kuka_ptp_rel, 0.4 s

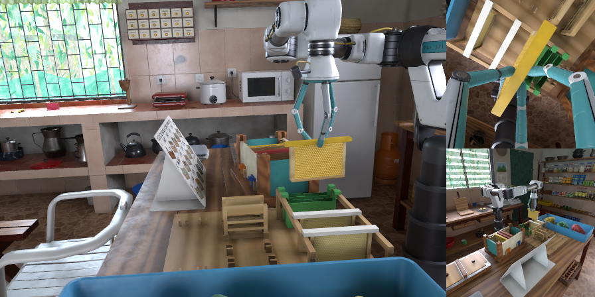R joints 94 22 -83 89 -87 98 -5, 502 19 290, 1 0 -100, -30 -95 -1, 19, tips 0 -16 200, 13 10 200, -13 10 199. Torso joints 416. Base. Camera 1018 672 496, -36 -90 -26, -92 38 -4

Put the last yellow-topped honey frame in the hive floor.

PTP_REL {A1 -0.14, A2 14.55, A3 1.88, A4 11.15, A5 1.50, A6 1.75, A7 -4.69}
GRIP(4.8)
